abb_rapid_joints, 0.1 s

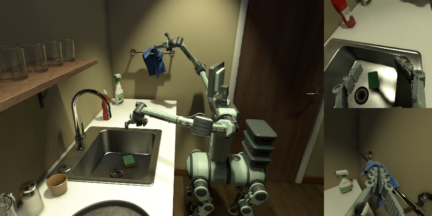R joints 151 54 -99 86 -127 95 -128, 559 -481 1399, 74 -62 -24, -65 -76 -5, 4. L joints 129 51 -124 89 -36 56 -44, 627 163 997, 25 -64 -73, -91 -40 4, 95. Torso joints 276. Camera 381 1304 1593, 7 -92 -38, -100 -8 1
T_ROB_R: MoveAbsJ [151.2,54.4,-99.3,86.4,-127.0,94.6,-128.4], vmax, fine, tool0;
T_ROB_R: g_MoveTo 4.1;
T_ROB_L: MoveAbsJ [129.5,51.3,-124.1,89.4,-35.9,56.5,-44.3], vmax, fine, tool0;
T_ROB_L: g_MoveTo 94.6;
Set_torso [276.3];

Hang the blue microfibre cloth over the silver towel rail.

T_ROB_R: MoveAbsJ [149.4,54.9,-99.3,90.2,-124.5,98.8,-125.1], vmax, fine, tool0;
T_ROB_R: g_MoveTo 0.0;
